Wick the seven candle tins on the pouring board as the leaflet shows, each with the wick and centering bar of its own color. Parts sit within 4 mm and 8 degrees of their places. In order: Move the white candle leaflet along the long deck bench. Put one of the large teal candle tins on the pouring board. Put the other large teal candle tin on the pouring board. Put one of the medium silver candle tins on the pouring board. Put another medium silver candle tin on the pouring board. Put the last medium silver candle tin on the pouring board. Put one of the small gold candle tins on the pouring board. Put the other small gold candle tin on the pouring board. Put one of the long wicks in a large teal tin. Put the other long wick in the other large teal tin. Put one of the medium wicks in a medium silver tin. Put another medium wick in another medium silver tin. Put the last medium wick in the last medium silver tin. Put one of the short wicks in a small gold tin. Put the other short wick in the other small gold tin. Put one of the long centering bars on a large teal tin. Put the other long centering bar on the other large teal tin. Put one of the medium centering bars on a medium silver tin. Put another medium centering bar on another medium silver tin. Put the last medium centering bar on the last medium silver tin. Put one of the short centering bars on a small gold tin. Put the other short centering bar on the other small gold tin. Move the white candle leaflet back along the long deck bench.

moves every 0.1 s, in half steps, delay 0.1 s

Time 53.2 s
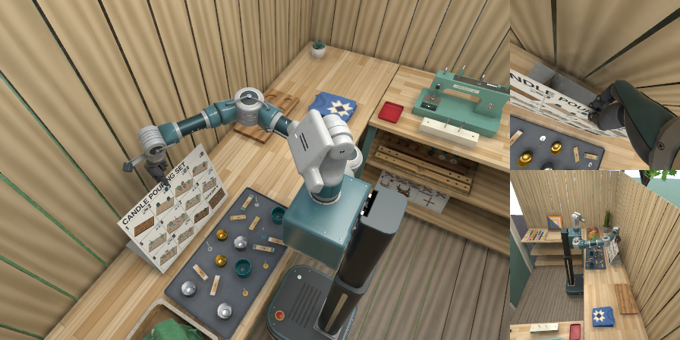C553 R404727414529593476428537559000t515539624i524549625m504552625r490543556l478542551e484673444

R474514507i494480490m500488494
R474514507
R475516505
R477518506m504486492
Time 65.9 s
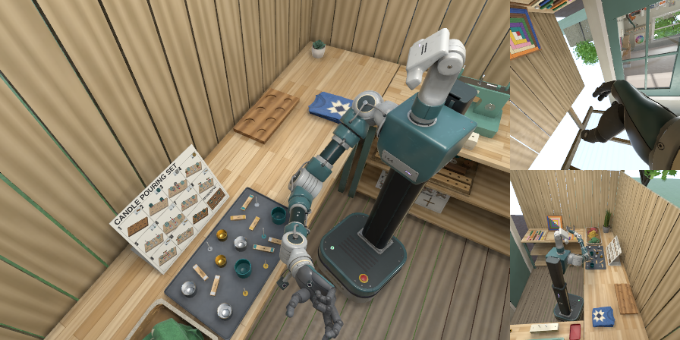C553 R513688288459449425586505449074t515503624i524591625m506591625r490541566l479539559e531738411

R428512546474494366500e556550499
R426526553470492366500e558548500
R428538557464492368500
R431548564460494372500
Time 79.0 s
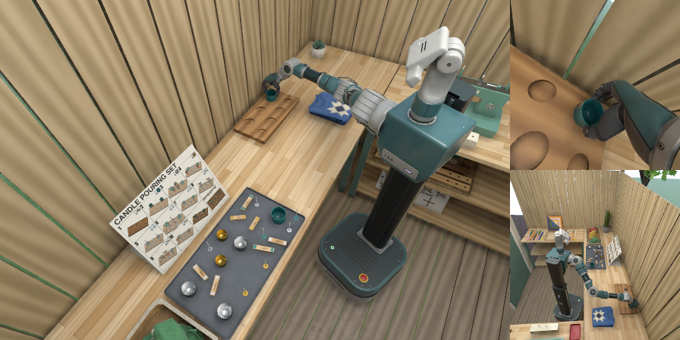C553 R502780596498600500416498554055t515511624i524581625m506581625r490542556l478541551e586730528

hold
hold
Rt500505500i500497500m500498500
Rt500499500i501500500m499500500r500499500
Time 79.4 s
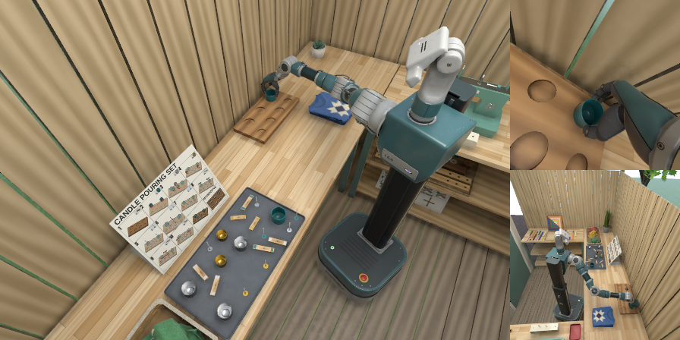C553 R502780596501600498416501554055t515511624i523581625m507581625r490543556l478541551e584728528

Ri501501500m500501500
Rt500499500i500502500m500502500
Rt500498500i500502500m500502500
Rt500497500i500503500m500503500
Rt500494500i500507500m500506500r500500503l500500502
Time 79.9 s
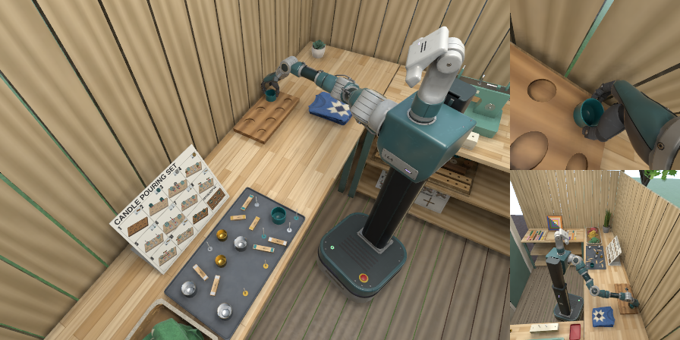C553 R502781596501600498416502554059t515509624i524583625m507583625r490542556l478541551e584728528

Rm500506500r500499503l500499503
Rt500497500r500499507l501498506
Rl500499504
R499486492r500500503l500500502
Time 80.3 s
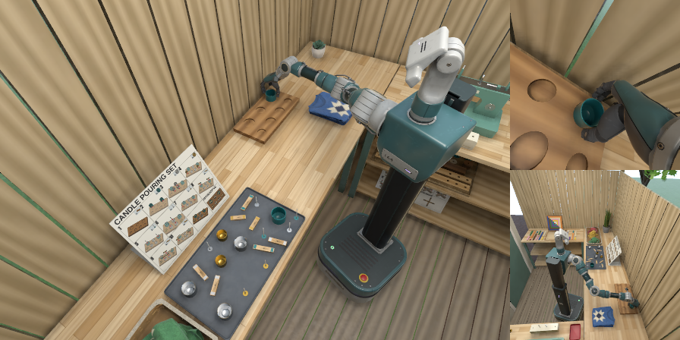C553 R502781596501600498416502554071t515504624i524590625m507589625r490541560l478540554e584728528

R500466485r500500502l500500502
R502452461t500499500i500501500m500502500r500500502
R502450428498498501500r500500502e535522486
R499458401498492501500r500500502l501500501e539536478
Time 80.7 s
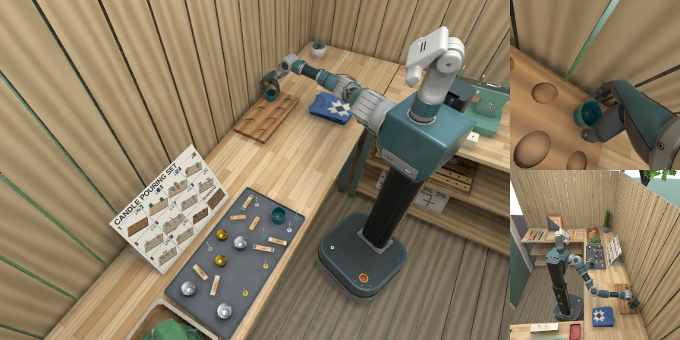C553 R502775593501600499416502554072t515503624i524590625m507590625r490541564l478540558e587728529

R498472387500486500500e540534476
R498486382500478500500l500500501
R500492382498470501500
R500496382498466501500
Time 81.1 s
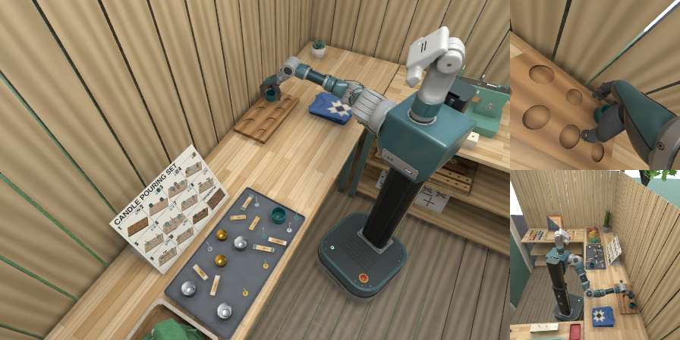C553 R502769572500600499411501547073t515503624i524591625m507592625r490541566l479540559e597734524

R500498382498464501500
R499498380500464500500
R499496380497464499500
R497496380497464499500
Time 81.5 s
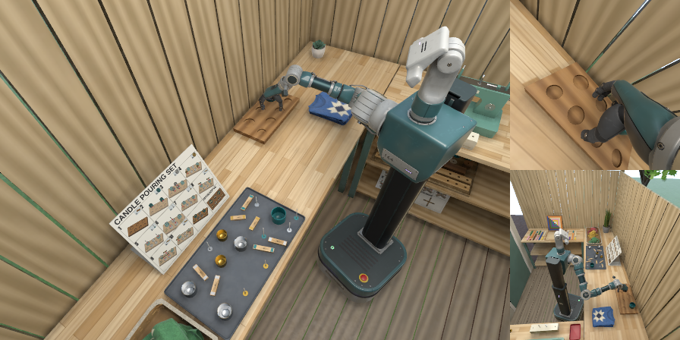C553 R503768549500600499403500524074t515503624i524591625m507592625r490541566l478540559e604738520

R498496382498464501500
R500496382500464500500
R500496382500464500500
R500496382498464501500
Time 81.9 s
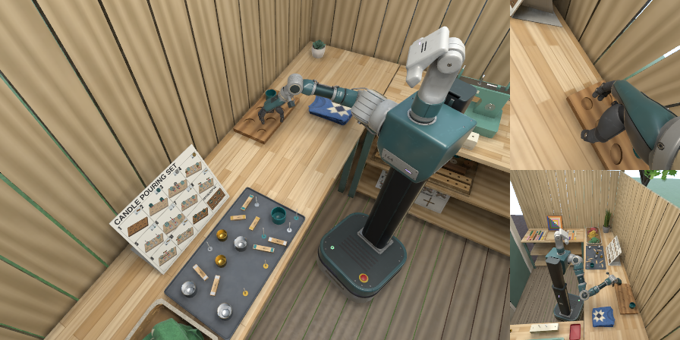C553 R503768526500600500400500500074t515503624i524591625m507592625r490541566l478540559e607739518

R498496382498464501500
R499496384498464501500
R499496384500464500500
R500496382500464500500
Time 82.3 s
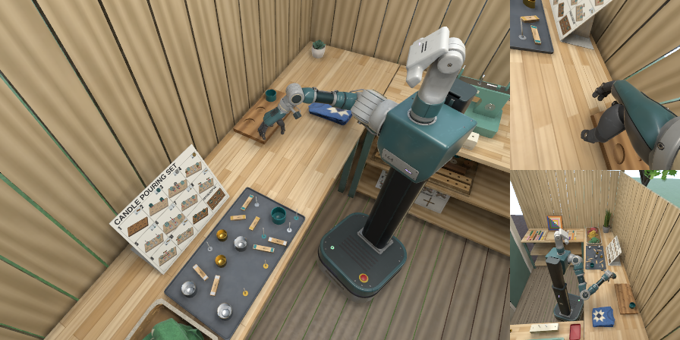C553 R503767502500600500403500475074t515503624i524591625m507592625r490541566l478540559e605740518

R500494382498464501500
R500494382498464501500
R501496383498464501500
R501496383500466500500
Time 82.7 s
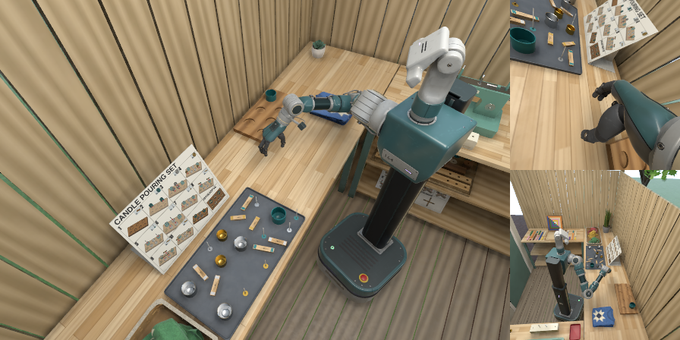C553 R503766479500600500413500451074t515503624i524591625m507592625r490541566l478540559e598740519

R501496383500466500500
R500494382498464501500
R500496382498464501500
R501496383498466501500
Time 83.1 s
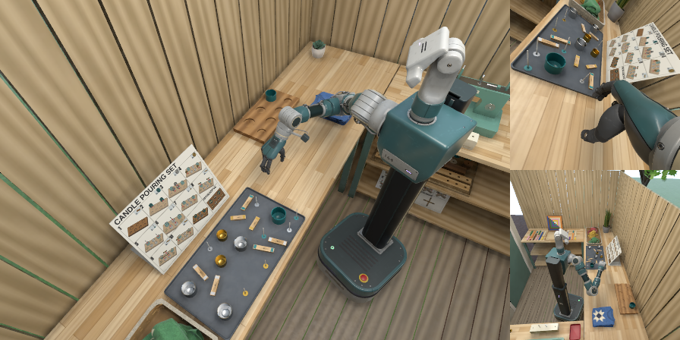C553 R503766455500600500427500432074t515503624i524591625m507592625r490541566l478540559e583741520

R501496383498470501500
R502494381498476501500
R502494381498484501500
R502496385498490501500
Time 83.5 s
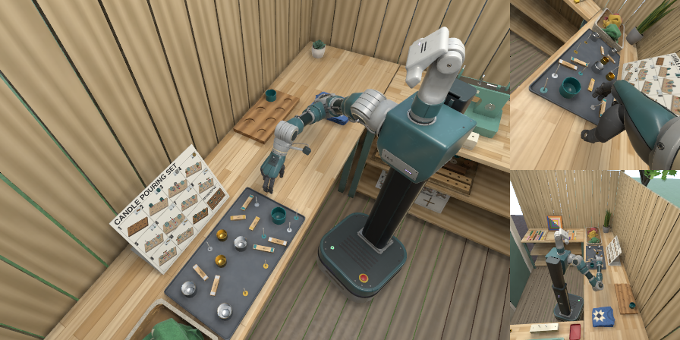C553 R503765432500600501443500418074t515503624i524591625m507592625r490541566l478540559e562740516

R502500396
R503506417
R504512445
R503512471
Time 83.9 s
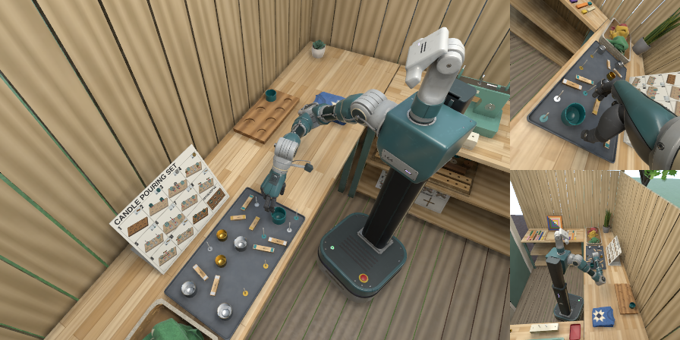C553 R503766412500600501447500415074t515503624i524591625m507592625r490541566l478540559e546743504

hold
R501502497
hold
hold
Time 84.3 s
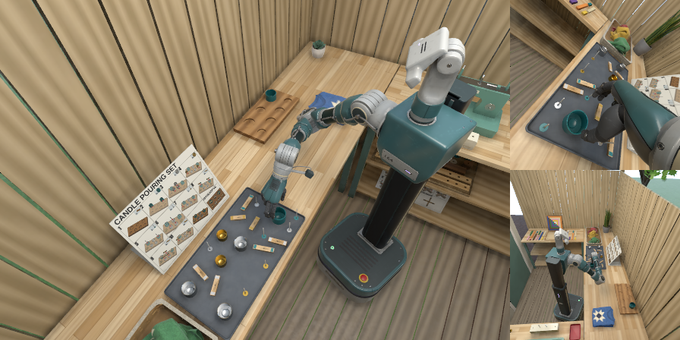C553 R503767408500600500446500416074t515503624i524591625m507592625r490541566l478540559e546746501

hold
hold
R504498500
R505498502
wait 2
